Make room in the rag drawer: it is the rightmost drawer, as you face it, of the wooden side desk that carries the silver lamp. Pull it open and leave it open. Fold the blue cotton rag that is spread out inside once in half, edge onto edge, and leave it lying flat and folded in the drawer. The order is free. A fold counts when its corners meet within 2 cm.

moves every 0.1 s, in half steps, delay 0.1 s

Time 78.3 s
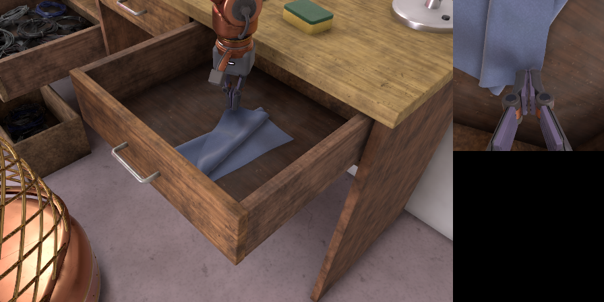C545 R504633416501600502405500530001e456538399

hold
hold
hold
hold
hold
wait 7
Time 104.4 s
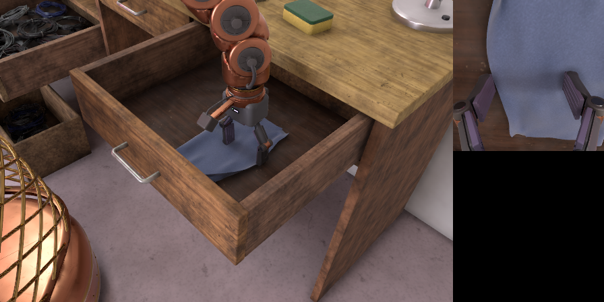C545 R510644391504600496428506570077e461543388

hold
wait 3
R501494498
R501484498
R500472500497500501500
R497462501
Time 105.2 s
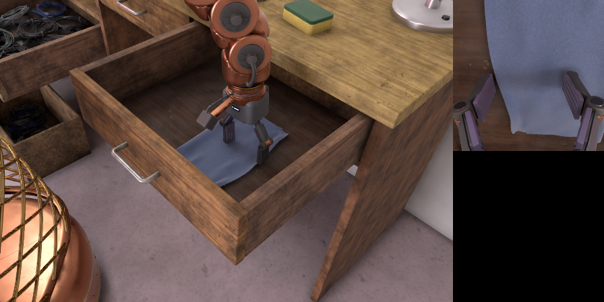C545 R510640391504600495428506570076e461540389

R488444498498500506500
R474424490496502509500
R454412480490504515500
R436414472485506522500
R435420469486506525500
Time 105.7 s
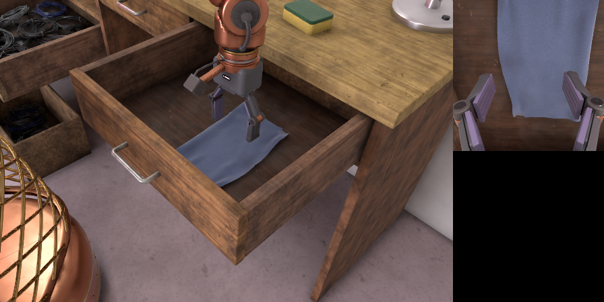C545 R500621387495599489430504571076e457521392

R438434470487504523500
R452450480491504518500
R470468489493502512500
R488484493
R494494498498500506500
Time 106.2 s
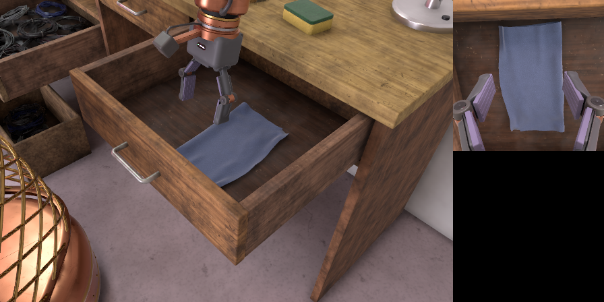C545 R490609382483597482431501573076e454511393

Re502510494
hold
hold
R506508513503500499460
R516516525504498495460
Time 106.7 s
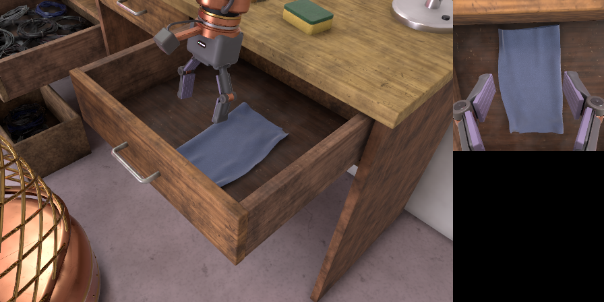C545 R490609383482597483431500573076e454513393

R528528545507496492460
R539536562511496489460
R550544577514496486466
R556546585517494483500
R556552585518494481500e511556515
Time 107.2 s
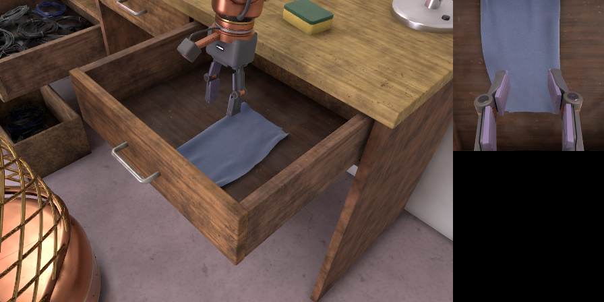C545 R501620400491599492428500570036e458523398

R551556579517494483500
R541562560511496487500
R528572538
R518564520
R510554512
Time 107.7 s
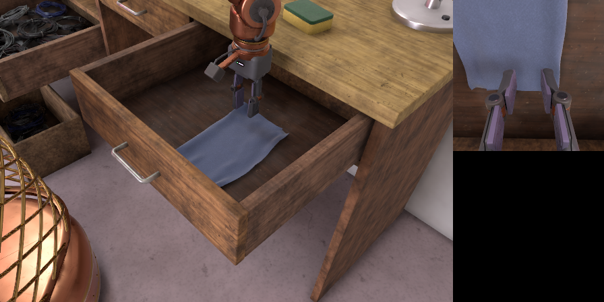C545 R511637414498600499426500568028e462543402

R505538504
R502528501
R501512498
R501504498501500498500
hold
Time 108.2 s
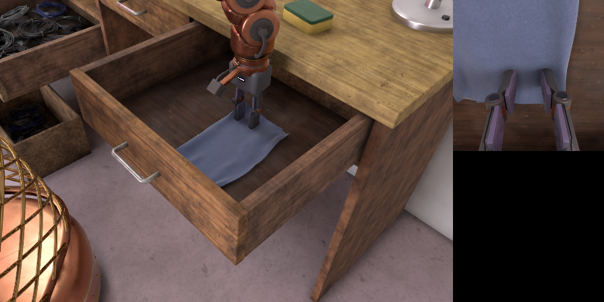C545 R511642414500600500426500568028e463548402

hold
R501504498500500500490
R501504498500500500490
R500504500500500500490
R500504500500500500490
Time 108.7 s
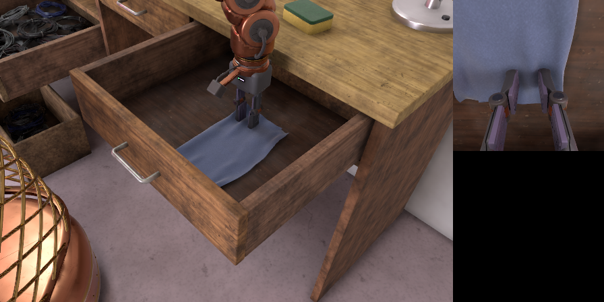C545 R512642414500600500426500568018e463548402

R500504500500500500491
R500504500500500500493
hold
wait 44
R498502499
R497502501
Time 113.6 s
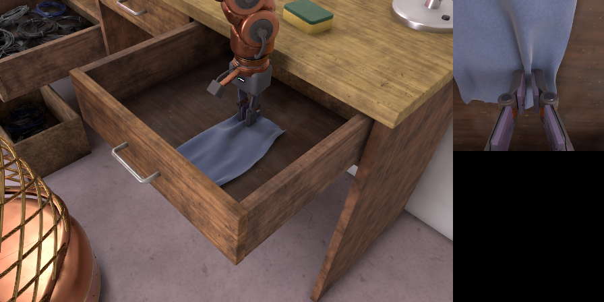C545 R512642414500600500426500568008e463547402

R497498503
R494496504
R492496505
R494496504
hold
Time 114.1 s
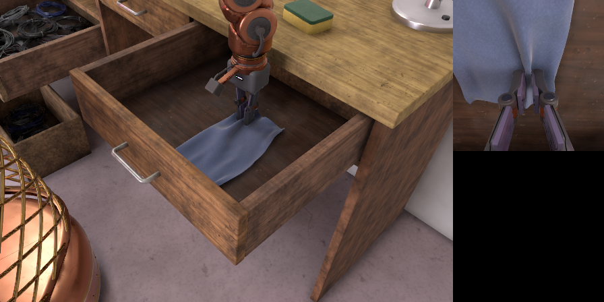C545 R510642415501600500426500568008e462545403

R497502501
hold
hold
hold
R500504500
R500508500
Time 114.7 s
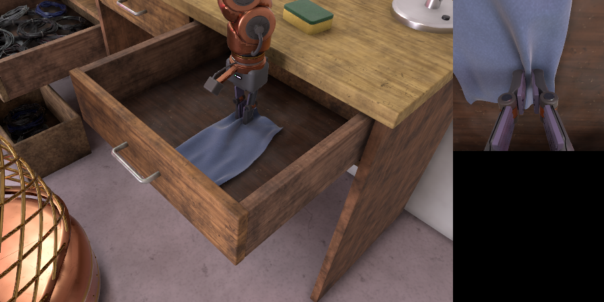C545 R510642415500600500426500568008e462546403

hold
hold
hold
R497502501500500500524
R497502503
R493502506
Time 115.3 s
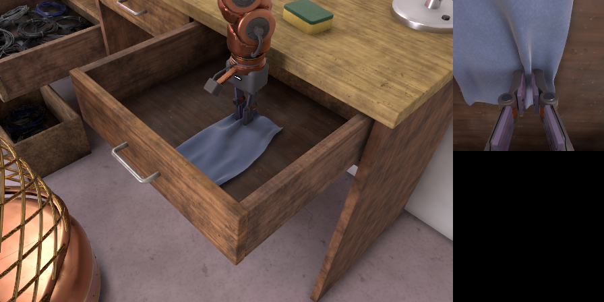C545 R510642416500600500426500568011e462546403

R490502509
R489500507e493498502
R490496503e493494497
R488482491
R489472479
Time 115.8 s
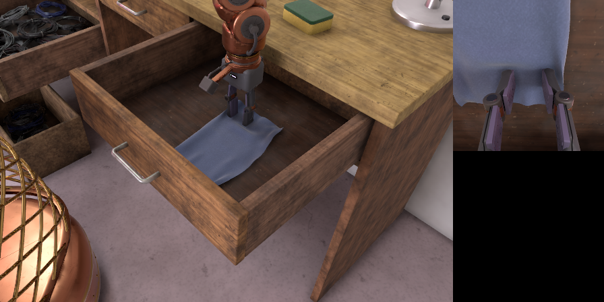C545 R507641417500600500426500568032e460542403

R485474471
R484480468
R490492481
R498496495
hold
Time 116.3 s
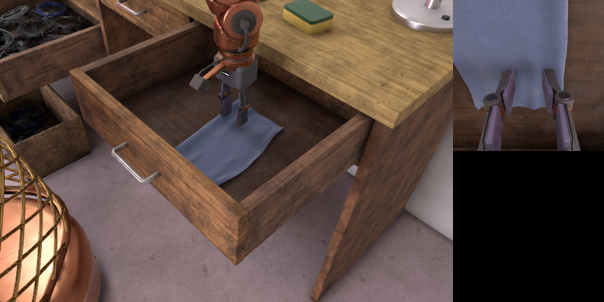C545 R504637411501600500426500568032e459536400

hold
R500506487500496500489
R499514474500492500500
R493520474500492500500
R489520483
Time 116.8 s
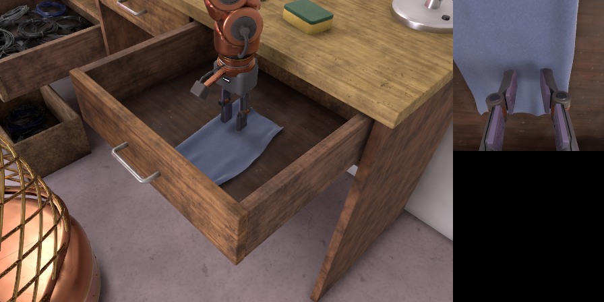C545 R504639407500600500424500564021e459537397

R490518492
R494514498
R499508502
hold
R500502500
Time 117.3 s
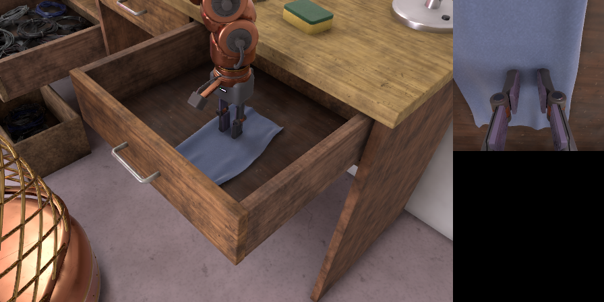C545 R503642406500600500423500564021e459539397

hold
R500502500500498500490
R500502500500498500490
R498502499500500500490
R498502499500500500493
R500500500
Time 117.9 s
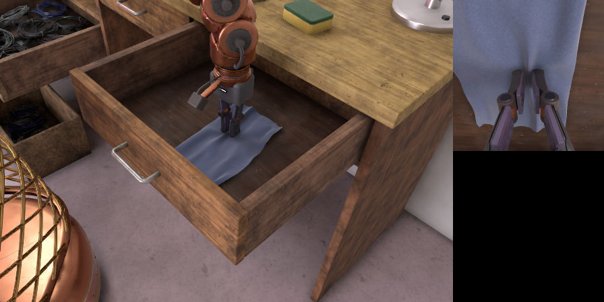C545 R503642406500600500423500564006e459539397

hold
R500500500500500500495
hold
hold
hold
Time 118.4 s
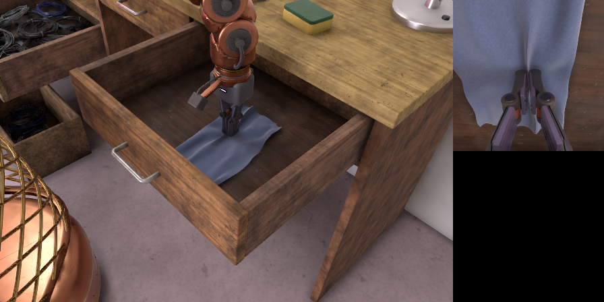C545 R503642406500600500423500564002e459539397

hold
hold
hold
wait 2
R497498503
R494496504
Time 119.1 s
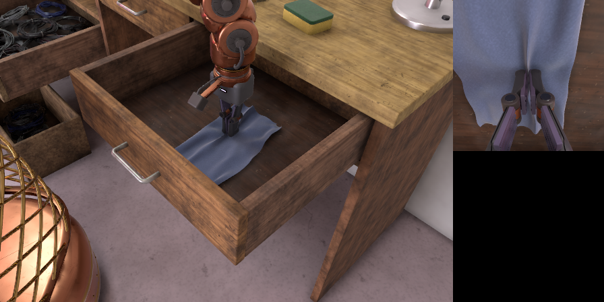C545 R502642406500600500423500564002e459539397

R491494507
R493494508
R496496505
hold
hold
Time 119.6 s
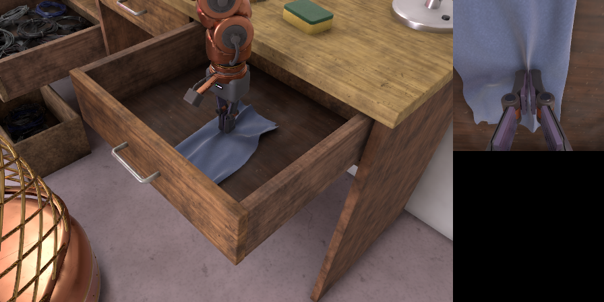C545 R501641407500600500423500564002e458537398

R500500500
hold
R499506502501500503500
R499510502503500503500
R500508500
R498504499502500501500
hold
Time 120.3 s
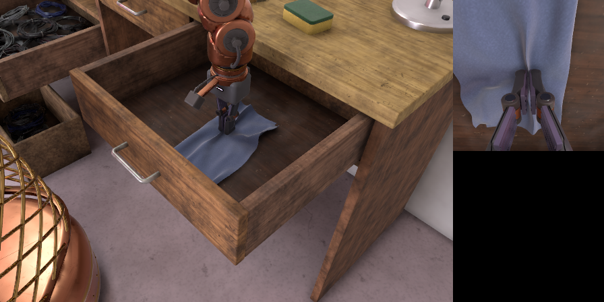C545 R501642407499600502423498563002e459538397

hold
R494504504499500502540
R490504509499500502540
R485504511500500500540
R485504511500500500540
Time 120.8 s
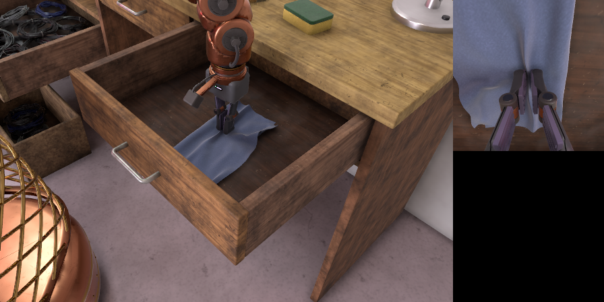C545 R499642409499600502423498563013e458537399

R485504511500500500536
R486504510
R489498507
R495490502501502503500
R497478501
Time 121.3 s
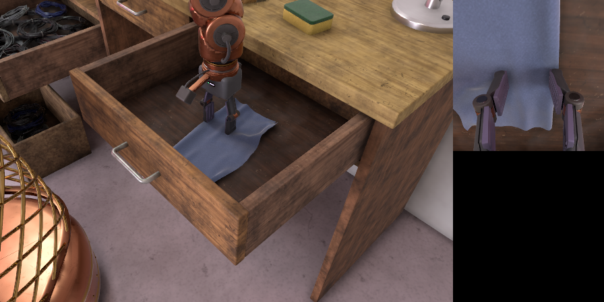C545 R497641411499600502423498564048e457535401

R499466497499500502500
R497446490497500503500e489460500
R495428479494502504500e488446498
R487416455490506509500e486436491
R476418438484510513500e488440487
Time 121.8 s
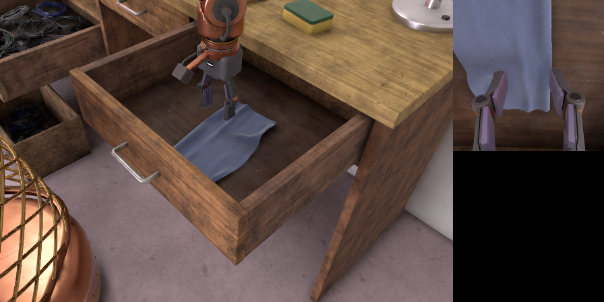C545 R495626406495600498424498565048e454523401

R472418426482510514500
R471422425484510515500
R474430428484508513500
R475438437487508512500
R482456452490506509500
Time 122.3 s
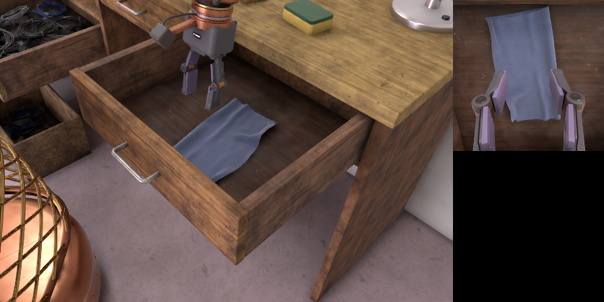C545 R488606387485598485430500572049e450508396

R488472470493504508500
R493486485
hold
hold
hold
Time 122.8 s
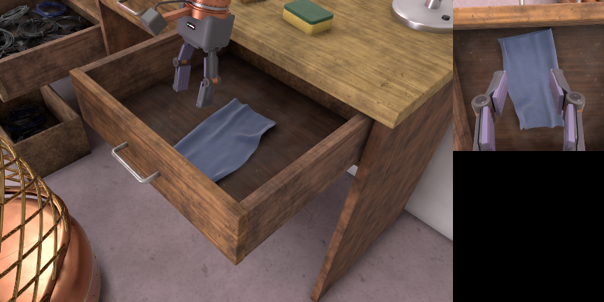C545 R486602383481597483432500573049e450506394

R514510508503498497460
R530522518507494492460
R553538531516490485460
R572550542525488479460
R587562548529486475500
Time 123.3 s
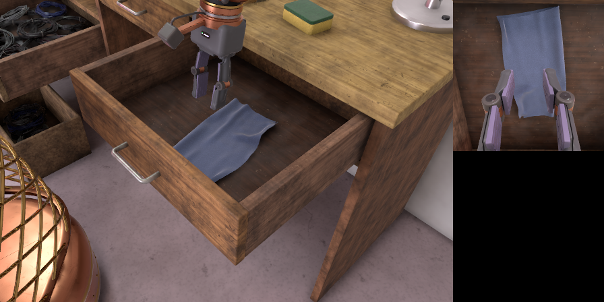C545 R497610389491599493427498568025e454513392

R592568552530484471500e523574466
R593568554533484470500
R585568551533484470500
R570572546524490477500
R545578534
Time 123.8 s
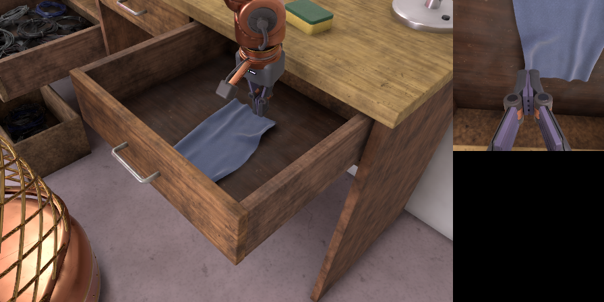C545 R520628402511598518419499558000e461537384

R527570525505498493500
R516556515502500494500
R507540509
R502528505
R502516505
